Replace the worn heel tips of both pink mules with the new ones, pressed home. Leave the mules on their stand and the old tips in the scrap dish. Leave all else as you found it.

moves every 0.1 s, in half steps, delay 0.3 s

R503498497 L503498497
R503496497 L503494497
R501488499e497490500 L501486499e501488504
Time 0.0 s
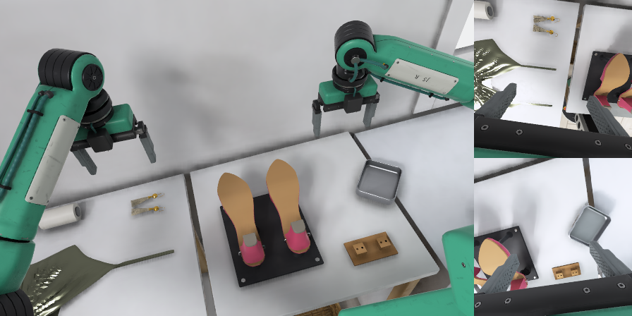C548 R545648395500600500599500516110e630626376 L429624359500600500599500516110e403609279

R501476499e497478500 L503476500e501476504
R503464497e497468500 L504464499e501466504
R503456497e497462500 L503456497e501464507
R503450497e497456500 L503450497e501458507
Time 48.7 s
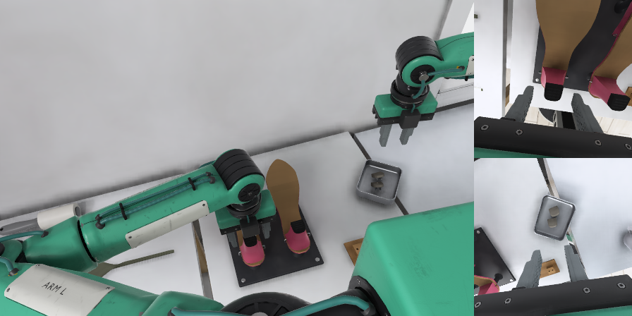C548 R573654387500600500600500503036e663583368 L488665337500600501597500523060e408604291

L501428499
L500448500
L500468500
hold
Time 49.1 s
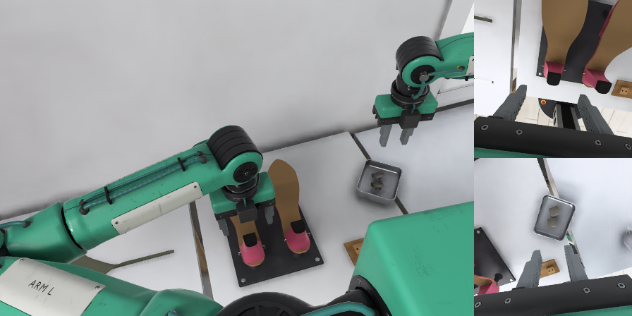C548 R574654386500600500600500503036e663583368 L488649337500600501597500523080e407597292

hold
hold
L501498499
hold
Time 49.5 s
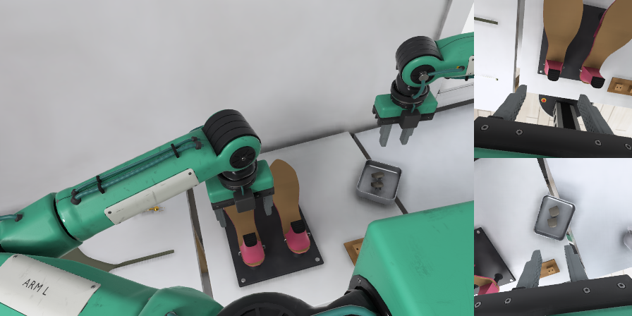C548 R574654387500600500600500503036e663583368 L488645337500600501597500523080e406596292

hold
hold
hold
hold
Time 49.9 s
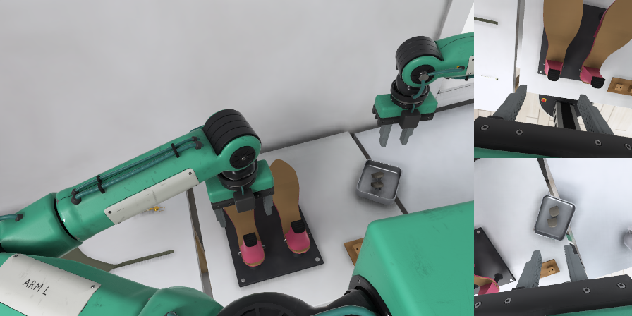C548 R574654387500600500600500503036e663583368 L488645337500600501597500523080e407596292

hold
hold
hold
hold
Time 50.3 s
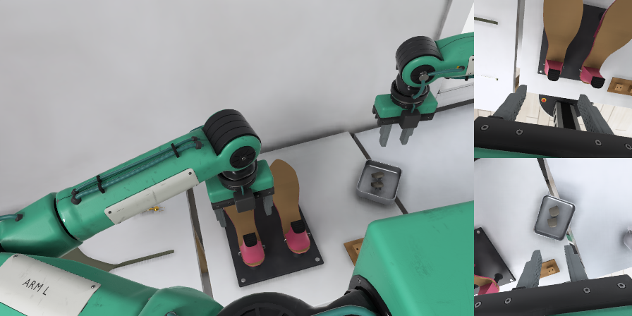C548 R574654387500600500600500503036e663583368 L488645337500600501597500523080e407596292

done
